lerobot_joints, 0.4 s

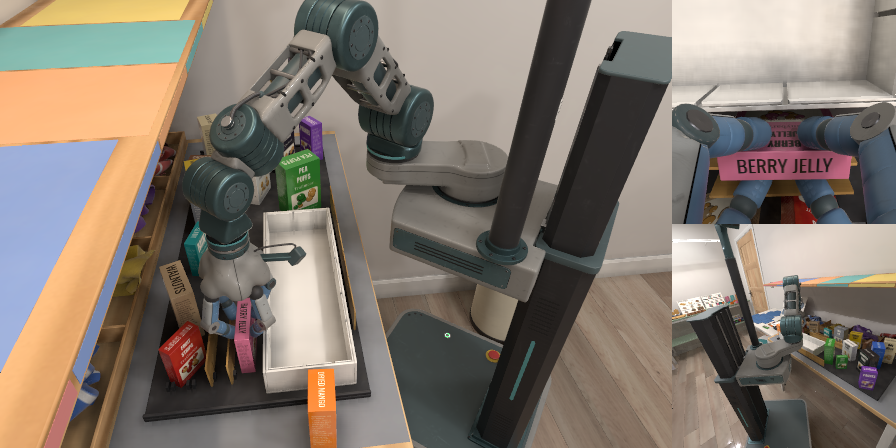R joints -28 -56 36 91 0 53 2, 255 511 92, 0 0 -100, 14 99 0, 33, tips 0 -26 157, 27 0 156, 0 26 157, -26 0 157. Torso joints 591. Base. Camera -158 868 704, 42 -66 -62, -85 -53 -1
{"j1.pos": -27.9, "j2.pos": -55.6, "j3.pos": 35.8, "j4.pos": 90.6, "j5.pos": -0.1, "j6.pos": 53.3, "j7.pos": 1.5, "grip.pos": 20, "thumb_x.pos": 0.0, "thumb_y.pos": -25.8, "thumb_z.pos": 156.7, "index_x.pos": 26.7, "index_y.pos": 0.0, "index_z.pos": 156.4, "middle_x.pos": 0.0, "middle_y.pos": 25.9, "middle_z.pos": 156.7, "ring_x.pos": -26.5, "ring_y.pos": 0.0, "ring_z.pos": 157.0, "t1.pos": 591.0, "forward.pos": 0.0, "left.pos": 0.0, "turn_left.pos": 0.0}

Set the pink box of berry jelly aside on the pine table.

{"j1.pos": -28.7, "j2.pos": -55.4, "j3.pos": 34.6, "j4.pos": 89.7, "j5.pos": 0.4, "j6.pos": 55.9, "j7.pos": 1.1, "grip.pos": 11, "thumb_x.pos": 0.0, "thumb_y.pos": -13.1, "thumb_z.pos": 151.1, "index_x.pos": 8.0, "index_y.pos": 0.0, "index_z.pos": 147.9, "middle_x.pos": 0.0, "middle_y.pos": 6.5, "middle_z.pos": 148.0, "ring_x.pos": -5.9, "ring_y.pos": 0.0, "ring_z.pos": 147.5, "t1.pos": 591.1, "forward.pos": -0.1, "left.pos": 0.0, "turn_left.pos": 0.0}
